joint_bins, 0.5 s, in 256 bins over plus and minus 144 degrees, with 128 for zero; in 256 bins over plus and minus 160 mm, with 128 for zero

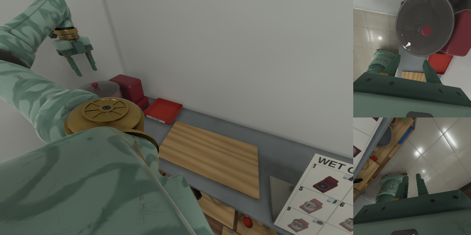R joints 43 38 -18 94 159 157 -54, 498 -361 145, 0 0 -100, 10 -100 0, 22. L joints 86 134 -63 72 147 -141 -62, -12 733 380, 1 0 -100, 84 54 1, 60. Torso joints 317. Base. Head 64 43. Camera 110 75 598, 32 66 -68, 90 -44 0

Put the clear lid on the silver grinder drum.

done
